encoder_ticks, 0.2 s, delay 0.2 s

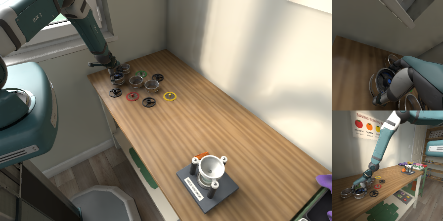R joints -55 76 82 -15 0, 404 519 33, 0 0 -100, 57 82 0, 76, tips 15 0 125, 21 90 125, 4 92 125. Torso joints 824. Camera 259 -436 718, 30 62 -72, 90 -43 0
1421,2911,2977,1881,2046,76,15,0,125,21,90,125,4,92,125,824

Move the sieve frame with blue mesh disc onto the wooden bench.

1420,2902,2986,1881,2047,61,16,12,126,21,83,126,5,87,125,823
